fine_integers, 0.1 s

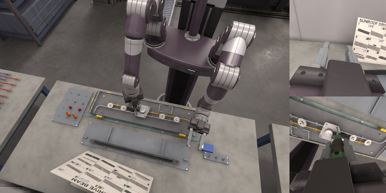R 423 -144 214, -1 0 -100, 65 -76 0, 31. L 506 214 219, 100 6 -7, 6 -100 0, 45. Base. Camera 768 104 1015, -44 -24 -87, -43 90 -2
42264,-14436,21433,29457,10874,-144,3136,50593,21395,21920,-22720,-634,-21114,4487,0,0,0

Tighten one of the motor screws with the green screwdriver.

42191,-14335,21453,26367,17131,-50,17,50582,21419,21918,-22718,-638,-21119,4487,10,18,-5
